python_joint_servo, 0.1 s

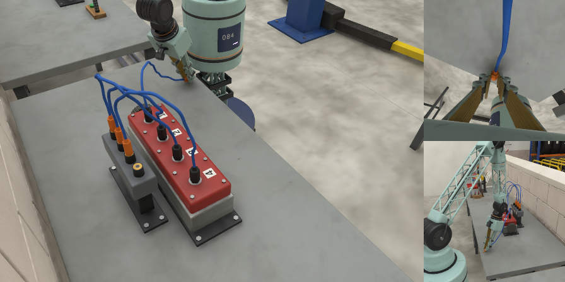R joints 54 44 134 13 25 1, 304 -314 40, -15 37 -92, -93 -37 0, 19. Torso joints 155. Camera 1327 -846 798, -61 38 -70, 53 85 0
arm.servo_j([0.935, 0.769, 2.338, 0.235, 0.442, 0.023])
arm.gripper.move(0.019)
torso.move(0.155)

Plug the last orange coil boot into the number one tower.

arm.gripper.move(0.000)
